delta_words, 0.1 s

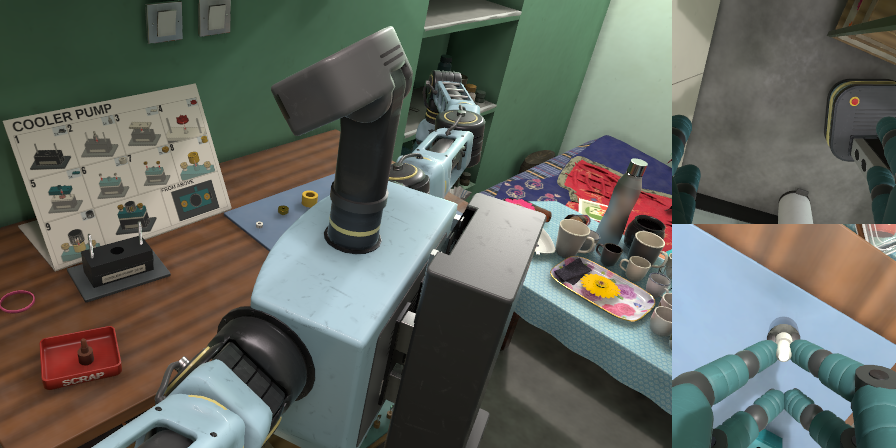R 306 710 1376, 0 100 0, 96 0 -29, 5, tips 19 -10 131, 19 10 131, -19 6 131, -19 -6 130. L -399 589 315, 0 100 0, 44 0 90, 112, tips 19 66 131, 19 -66 131, -19 -66 131, -19 66 131. Base. Camera 811, 6 55 84, 99 -11 0

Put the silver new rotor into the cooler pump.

R left 24 up 32 near 14 cw 5 close 4t500507497i500489495m500491496r500509496 L right 0 B500500500
